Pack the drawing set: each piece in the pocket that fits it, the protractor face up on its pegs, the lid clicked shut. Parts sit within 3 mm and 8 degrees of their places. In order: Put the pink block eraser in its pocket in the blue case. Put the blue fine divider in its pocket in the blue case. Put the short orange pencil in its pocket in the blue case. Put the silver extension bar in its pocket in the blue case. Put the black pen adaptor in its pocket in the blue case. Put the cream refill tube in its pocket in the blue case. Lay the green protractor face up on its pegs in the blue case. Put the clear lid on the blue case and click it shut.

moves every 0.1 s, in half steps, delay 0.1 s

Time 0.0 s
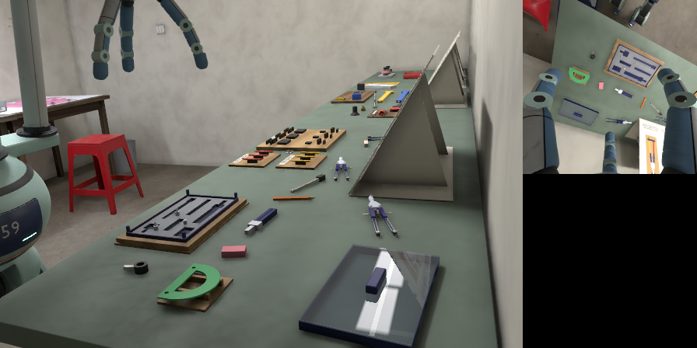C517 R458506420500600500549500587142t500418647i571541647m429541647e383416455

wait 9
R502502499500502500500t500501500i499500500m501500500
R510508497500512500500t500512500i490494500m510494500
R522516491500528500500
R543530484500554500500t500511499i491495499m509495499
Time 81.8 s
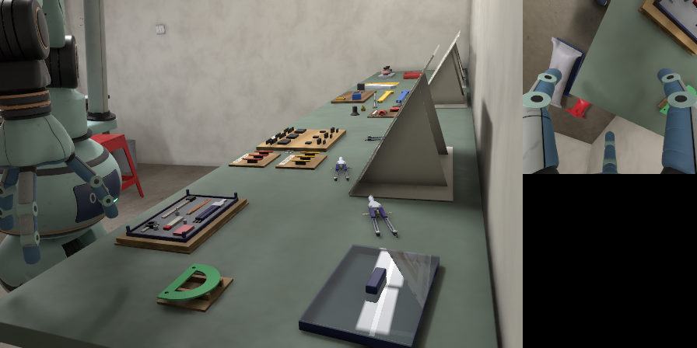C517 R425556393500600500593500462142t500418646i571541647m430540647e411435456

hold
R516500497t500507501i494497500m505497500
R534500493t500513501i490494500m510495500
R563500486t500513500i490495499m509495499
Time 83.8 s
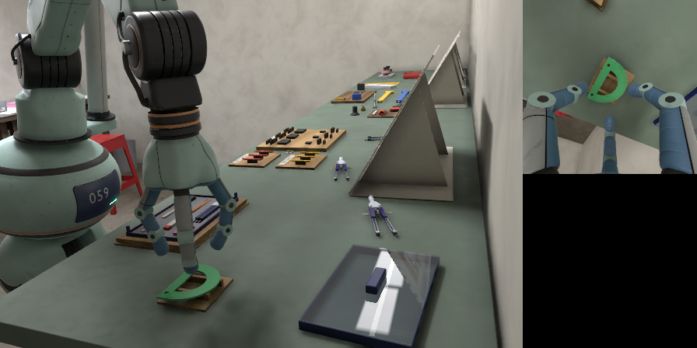C517 R473563383500600500592500460061t500457646i532518645m468518645e433458447

R504542505
R503542503
R501532502
R500520500
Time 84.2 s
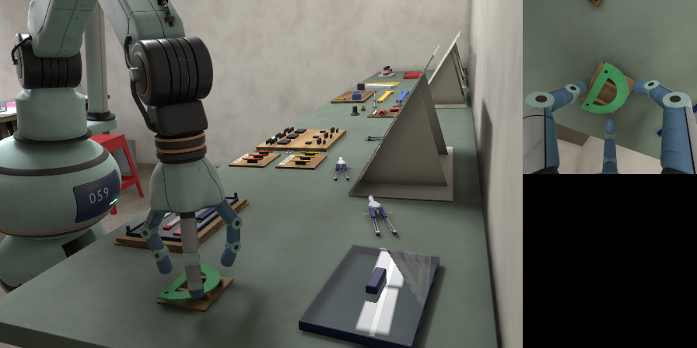C517 R474571384500600500592500460076t500453646i540523647m460523647e435462446

hold
hold
hold
Rt500505500i496498500m504498500
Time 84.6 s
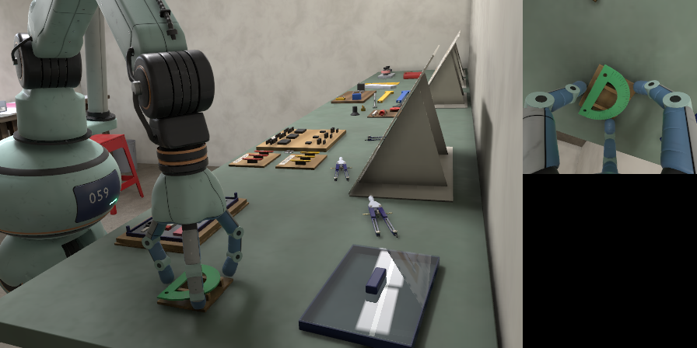C517 R474574384500600500592500460077t500453646i540523647m460523647e435463445

hold
Rt500505500i496498500m504497500
Rt500505500i496498500m504497500
Rt500505500i496498500m504497500
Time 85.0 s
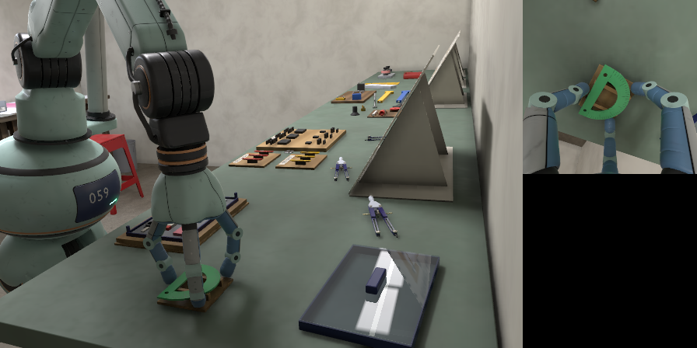C517 R474574384500600500592500460068t500458647i537521647m463521647e435463445

Rt500505500i496498500m505498500
Rt500501500i499499500m502499500
Rt500504499i495496499m506497499
Rt500508498i490494497m510494497
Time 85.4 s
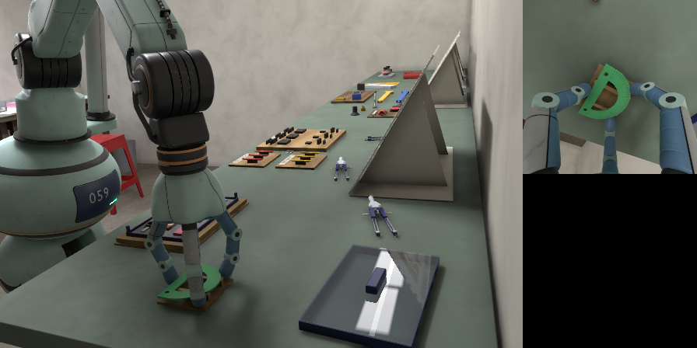C517 R474574384500600500592500460064t500461647i535521647m466520647e435463445

Rm510493497
hold
Rt500508498i492494498m508494498
hold
Rm508494498
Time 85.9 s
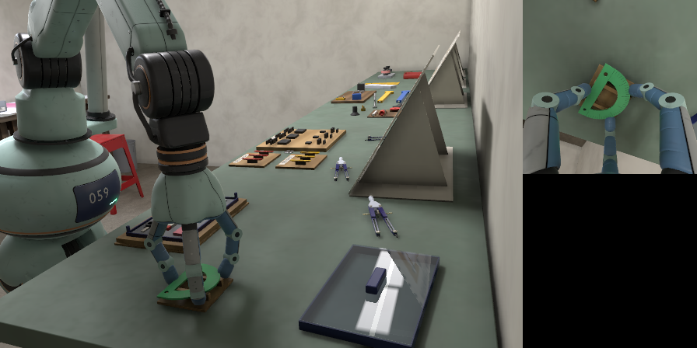C517 R474574384500600500592500460061t500461647i533520646m467520646e435463445

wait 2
R499486498
R498466501m507493498
R494442514
R490428533
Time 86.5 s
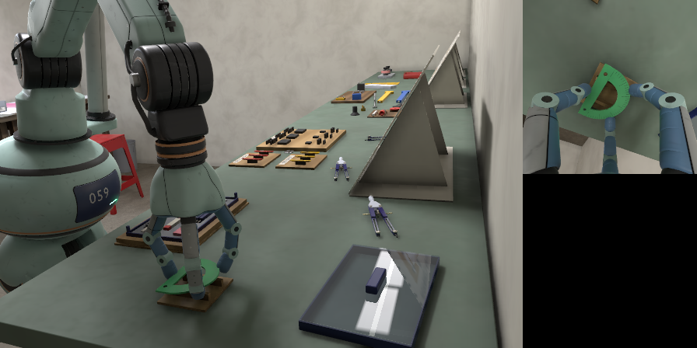C517 R473571384500600500592500460061t500461646i533520646m467519646e435461446

R484434560499498498500
R478456581i493493498
R471476600499500498500
R466492610499500496500
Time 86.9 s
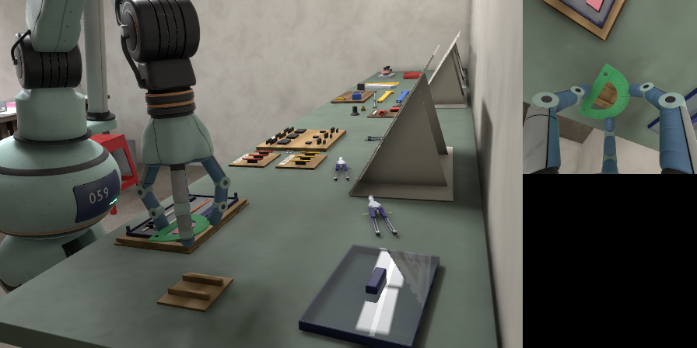C517 R470558395501600499592499461061t500461646i533520646m467519646e431445456

R467498612
R470500608501500497500
R472502603501498497500
R474508595
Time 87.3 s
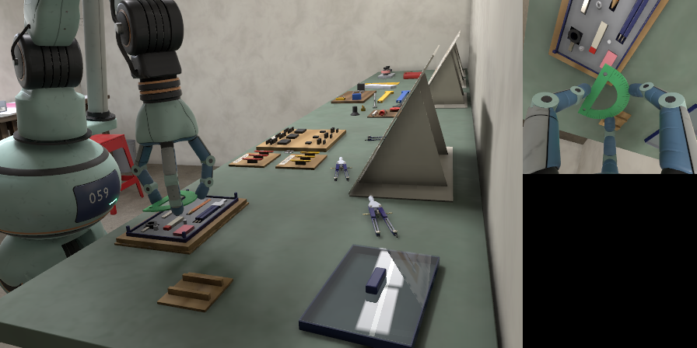C517 R463557419504600498592495461061t500461646i534519646m467519646e426432470

R479528572499500498500
R486546549i493494499m507493498
R495546523
R500532506
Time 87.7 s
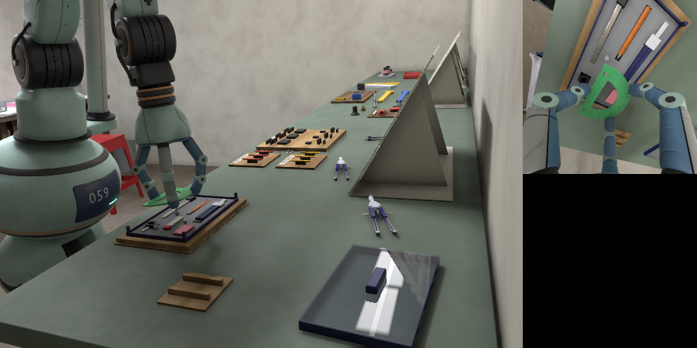C517 R459562435505600497592494462061t500461646i533519646m467519646e425428476

R500516500
hold
hold
R503510501502500499500
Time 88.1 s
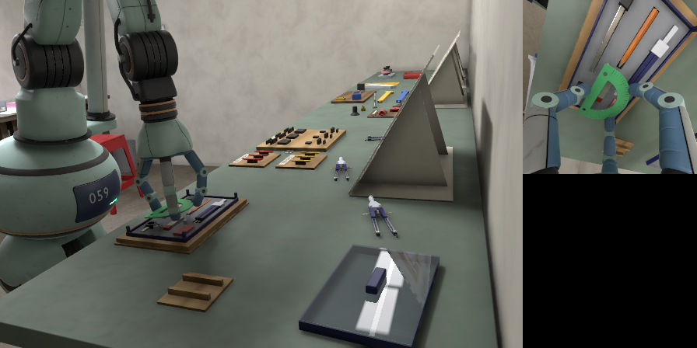C517 R459567436505600497592494462061t500460646i533519646m467519646e427430474

R503518503504498499500
R503518501
R502512499i494493498m506493498
R500508500
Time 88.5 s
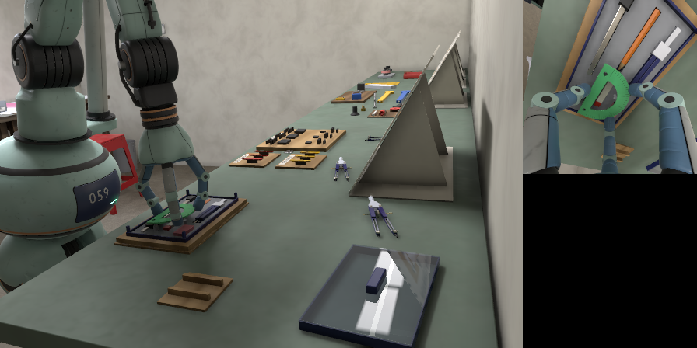C517 R459569436506600499592494462061t500460646i533519646m467519646e428432472

R498508501
hold
hold
Rt500506499i491498498m509498498
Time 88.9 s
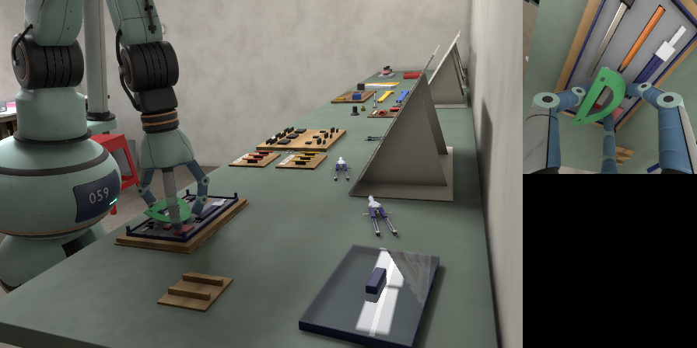C517 R459571436506600499593494462051t500466645i530515645m470514645e429433471

Rt500505500i492499499m508499499
Rt500501502i498502502m502502502
Rt500500502i500501503m500501503
Rt500501501i500500502m500500502
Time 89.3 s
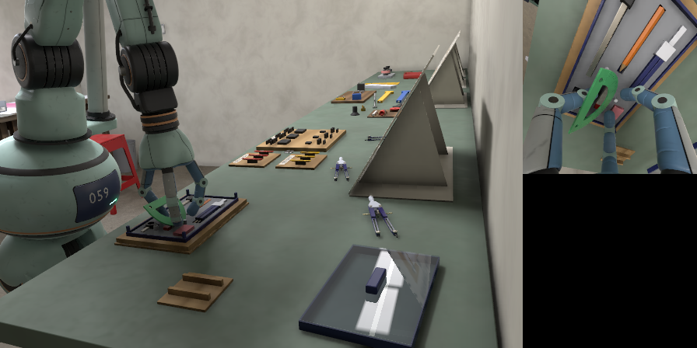C517 R459571436506600499592494462037t500472645i522513644m478512644e429433471

Rt500504501i497498501m503499501
Rt500504500i496497500m504498500
Rt500502500i499499500m501500500
R500492500t500485500i513508500m485509500
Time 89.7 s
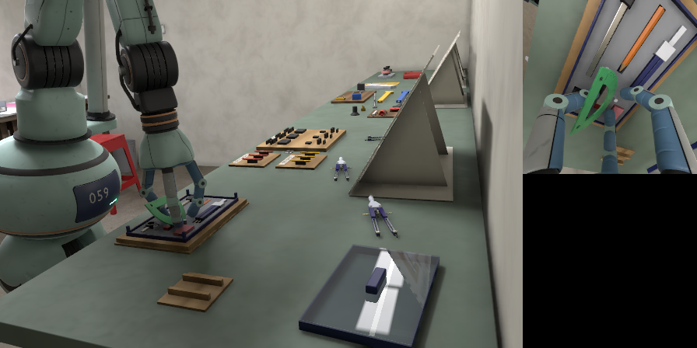C517 R459571436506600499592494462035t500474647i522512647m478513646e429433471

R498480501t500478500i520512500m479512500
R498478501501500504500t500481500m482510500
R502486499501500510500m491505500
R504496499502500512500
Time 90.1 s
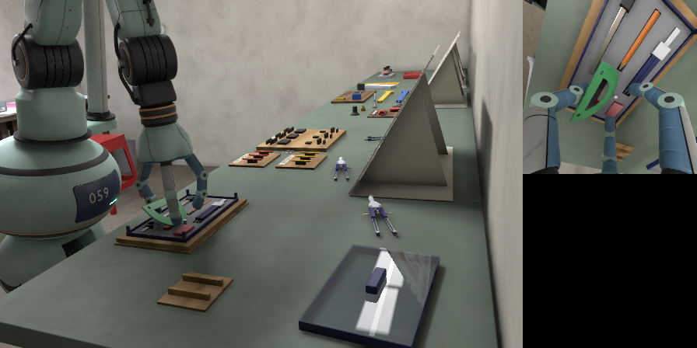C517 R459568437505600499593495462070t500456647i537521647m462522647e428431473

R502500499
hold
hold
hold
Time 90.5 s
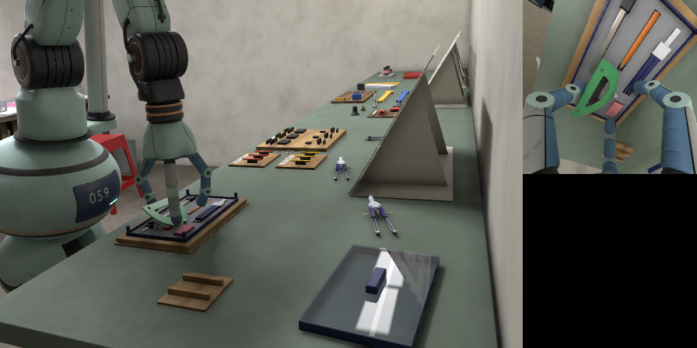C517 R459567436500600500593500462077t500453647i541524647m460523647e429432473

R500480500t500507500i494496500m506497500
R500460500t500512500i490494500m510494500
R500454500t500512500i490494500m511494500
R500460500i493496500m507496500
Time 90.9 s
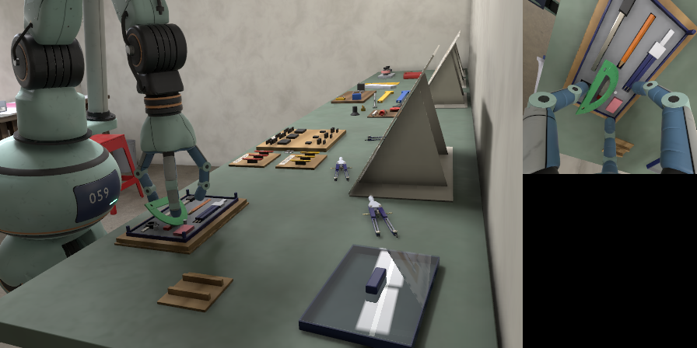C517 R459563437500600500593500462067t500459647i537521647m464521647e427430475

R499476498t500507499i491495498m509495498
R499492498t500504500i496498500m504498500
Rt500507498i491495497m509495497
Rt500514495i483490493m517490493
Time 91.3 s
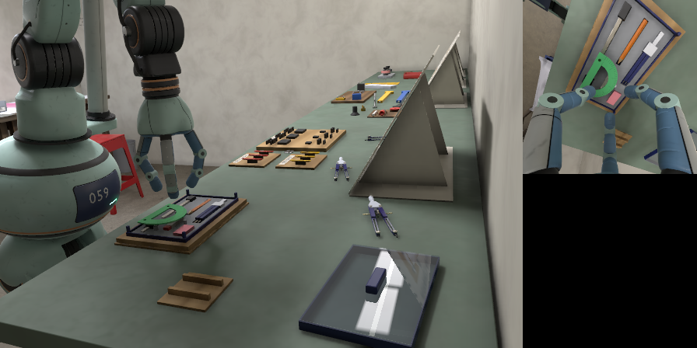C517 R459557436500600500593500462046t500469646i527516646m473515646e424427478

Rt500499501i501500501m499501501
Rt500495502
Ri510506504
Rt500495501i506504502m493504502
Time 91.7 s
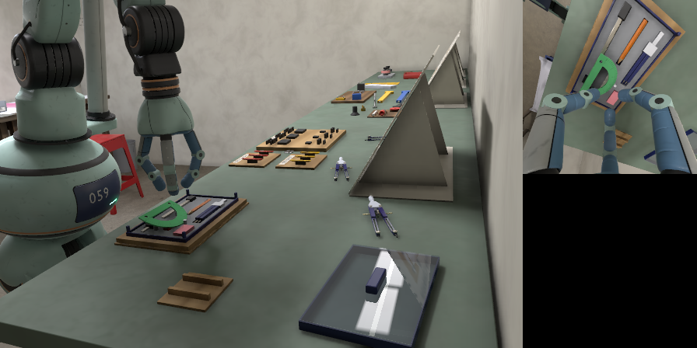C517 R459557436500600500593500462036t500472646i522513645m478513645e424427478

Rt500486504i513508504m487507504
Rt500469504i527516504m472516504
Rt500459501i538522500m463521500
Rt500462496i532519497m466520496
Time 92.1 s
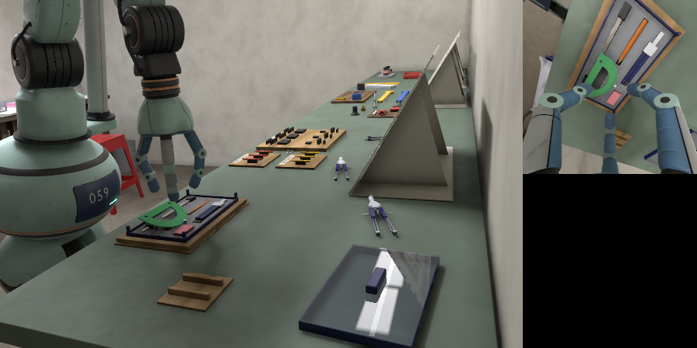C517 R459557436500600500593500462070t500456650i537521650m463521650e424427478

Rt500477496i522513496
Ri510506497
Rt500496499
hold
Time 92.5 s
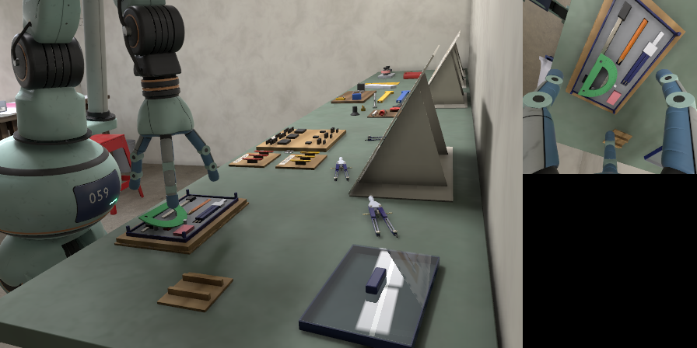C517 R459557436500600500593500462142t500419647i570541647m431540647e424427478

Rt500501500i498499500m502499500
R498500501500508500500t500513500i490494500m510494500
R498502501501520502500m510494500
R496500501501542504500t500511499i491495499m509494499
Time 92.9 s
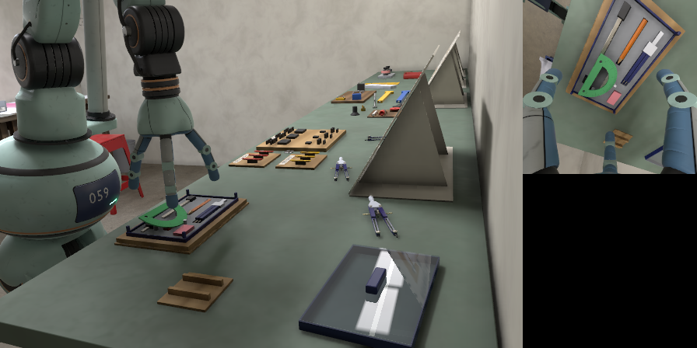C517 R459557436500600500592500460140t500421647i567539647m433539647e424427478

R495500504502566506500t500506499i492495499m509494499
R491500505501584508500t500505500i491494500m510494500
R489500506499594511500t500505500i490494500m511494500
R491502505497596511500t500506500i489494500m511494500
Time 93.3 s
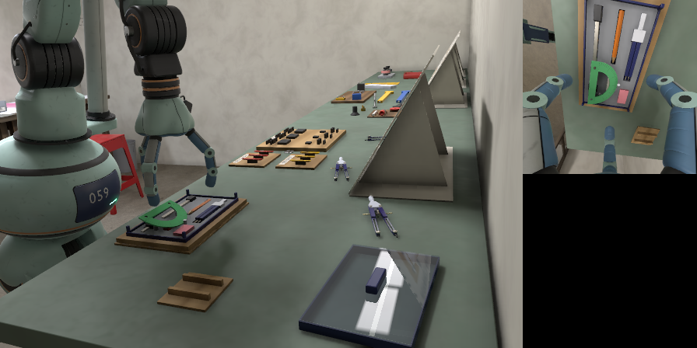C517 R457557437496600502565504424112t500434647i555532647m445531646e425427478

R491502505495598512500t500507500i490494500m511494500
R489502506494600513500t500508500i490494500m511494499
R490500507492598513500t500509500i490494497m511494495
R489500506490598514500t500509500i490494493m510494491
